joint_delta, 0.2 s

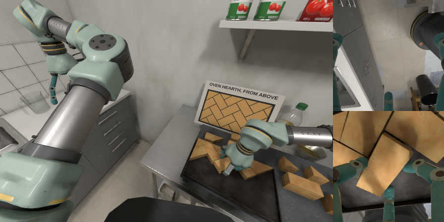R joints 99 50 -115 126 -123 82 29, 408 -225 105, 6 3 -100, -91 -41 -7, 54, tips 0 -44 147, 28 16 146, -25 16 146. L joints 112 -10 84 80 -63 -129 63, 485 434 379, 0 0 -100, 0 -100 0, 142, tips 0 82 147, 71 -41 147, -71 -41 147. Torso joints 480. Base. Camera 112 12 627, 77 11 -63, 14 -99 0

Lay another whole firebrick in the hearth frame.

R496500499494497496497485t500514498i499493499m503490498 B500500500
